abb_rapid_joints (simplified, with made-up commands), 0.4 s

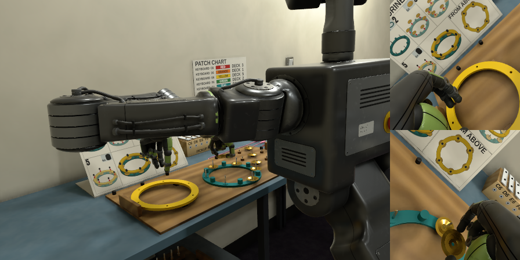R joints 89 28 -102 100 51 -61 69, 529 -38 66, 0 -1 -100, 96 29 0, 23, tips 17 20 107, 17 73 108, 7 45 66, -10 42 58, -21 41 53. L joints 103 77 -104 137 57 -70 67, 402 268 141, 0 0 -100, -100 0 0, 37, tips 15 -21 124, 24 -73 125, 7 -73 125, -10 -40 66, -21 -39 60. Torso joints 400. Base. Camera -398 610 439, 84 -49 -22, -51 -86 -7
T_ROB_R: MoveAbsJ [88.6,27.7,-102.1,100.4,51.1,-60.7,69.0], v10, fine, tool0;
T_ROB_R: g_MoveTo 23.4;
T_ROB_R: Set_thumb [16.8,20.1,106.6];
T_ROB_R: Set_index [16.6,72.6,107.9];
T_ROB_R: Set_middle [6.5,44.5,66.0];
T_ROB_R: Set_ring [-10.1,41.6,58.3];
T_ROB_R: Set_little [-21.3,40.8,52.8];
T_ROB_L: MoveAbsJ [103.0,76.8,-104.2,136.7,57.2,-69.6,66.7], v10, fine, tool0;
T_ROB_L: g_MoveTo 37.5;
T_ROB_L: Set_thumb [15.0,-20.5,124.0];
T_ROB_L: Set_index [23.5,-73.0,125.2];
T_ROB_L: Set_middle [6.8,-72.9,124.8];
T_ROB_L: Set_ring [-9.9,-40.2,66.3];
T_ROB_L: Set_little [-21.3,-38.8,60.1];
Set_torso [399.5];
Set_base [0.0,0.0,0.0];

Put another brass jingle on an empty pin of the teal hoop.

T_ROB_R: MoveAbsJ [87.1,14.8,-101.4,96.4,49.1,-65.3,75.2], v300, fine, tool0;
T_ROB_R: g_MoveTo 8.3;
T_ROB_R: Set_thumb [16.7,23.7,105.5];
T_ROB_R: Set_index [16.6,68.6,106.8];
T_ROB_R: Set_middle [6.5,44.5,65.9];
T_ROB_R: Set_ring [-10.1,41.6,59.3];
T_ROB_R: Set_little [-21.4,40.8,53.6];
T_ROB_L: MoveAbsJ [103.2,76.7,-104.0,136.8,57.6,-69.9,66.7], v10, fine, tool0;
T_ROB_L: g_MoveTo 37.6;
T_ROB_L: Set_thumb [15.2,-20.2,124.0];
T_ROB_L: Set_index [23.3,-73.1,124.9];
T_ROB_L: Set_middle [6.8,-73.0,124.8];
T_ROB_L: Set_little [-21.1,-38.8,60.2];
Set_torso [397.7];
Set_base [-0.2,0.0,0.0];
